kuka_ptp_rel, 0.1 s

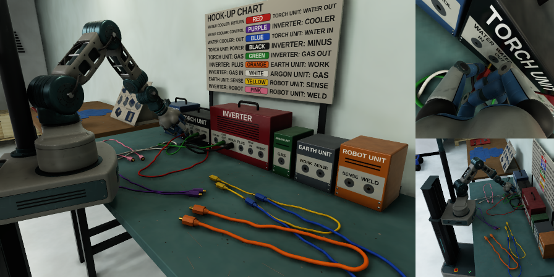R joints -97 58 41 107 16 -7 111, 513 436 61, 64 18 -74, 26 -97 0, 12, tips 0 -13 159, -12 0 127, 0 17 157, 24 0 97. Torso joints 593. Base. Camera 138 -742 391, 37 88 -28, 92 -39 -2

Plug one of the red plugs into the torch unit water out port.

PTP_REL {A1 0.62, A2 -0.62, A3 0.20, A4 -0.90, A5 0.08, A6 1.32, A7 -0.46}
GRIP(0.0)
